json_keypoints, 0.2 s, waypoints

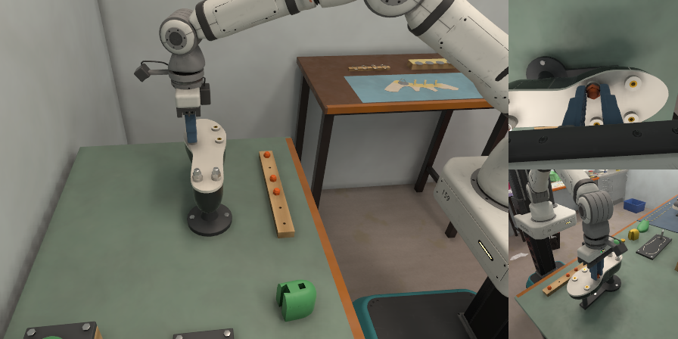R 724 -179 938, -1 1 -100, 4 -100 -1, 17. Camera 666 557 1404, -9 -79 -61, -100 9 2
{"arm": {"points": [725.0, -179.8, 1057.7, 723.8, -160.5, 937.8, 725.1, -197.7, 937.6]}}

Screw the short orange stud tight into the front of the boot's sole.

{"arm": {"points": [724.5, -178.5, 1058.5, 723.9, -152.0, 938.6, 725.8, -204.2, 938.4]}}
